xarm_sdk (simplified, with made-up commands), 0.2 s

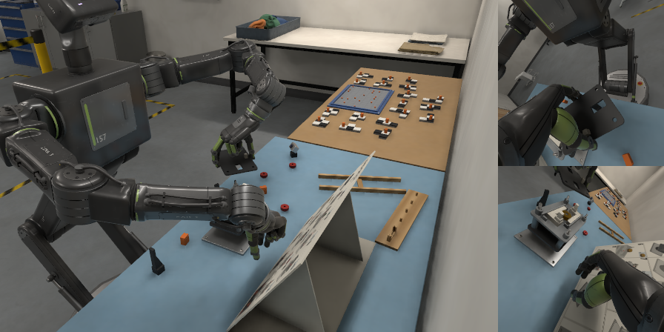R 576 -49 73, 0 0 -100, -10 99 0, 31, tips 15 24 125, 24 70 125, 6 69 125, -10 40 66, -21 39 59. L 377 177 150, 0 0 -100, 68 73 0, 91, tips 15 5 124, 24 -101 125, 6 -101 125, -10 -43 56, -22 -42 51. Base. Camera 882 -639 673, -43 76 -50, 88 48 -2
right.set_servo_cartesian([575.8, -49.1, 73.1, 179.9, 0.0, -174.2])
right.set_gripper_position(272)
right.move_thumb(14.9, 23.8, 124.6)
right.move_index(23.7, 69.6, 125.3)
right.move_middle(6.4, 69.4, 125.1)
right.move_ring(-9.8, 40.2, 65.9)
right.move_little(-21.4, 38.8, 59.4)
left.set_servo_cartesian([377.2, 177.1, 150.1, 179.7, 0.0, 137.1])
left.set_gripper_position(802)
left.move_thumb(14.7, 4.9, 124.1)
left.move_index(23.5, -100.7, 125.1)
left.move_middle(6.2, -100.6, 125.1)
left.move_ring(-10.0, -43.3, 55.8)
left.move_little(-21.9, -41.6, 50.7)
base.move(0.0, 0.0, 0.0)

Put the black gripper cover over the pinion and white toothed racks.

right.set_servo_cartesian([575.6, -49.0, 73.1, 179.8, 0.1, -174.2])
right.set_gripper_position(273)
right.move_thumb(15.0, 23.9, 124.7)
right.move_index(23.7, 69.5, 125.3)
right.move_ring(-9.8, 40.1, 65.9)
right.move_little(-21.2, 38.8, 59.5)
left.set_servo_cartesian([380.4, 143.5, 152.6, 179.8, -0.1, 122.4])
left.set_gripper_position(671)
left.move_thumb(15.8, -20.5, 125.7)
left.move_index(22.7, -89.0, 127.9)
left.move_middle(6.0, -89.0, 125.9)
left.move_ring(-10.1, -43.5, 55.6)
left.move_little(-21.1, -40.8, 51.4)
base.move(0.1, 0.2, 0.0)
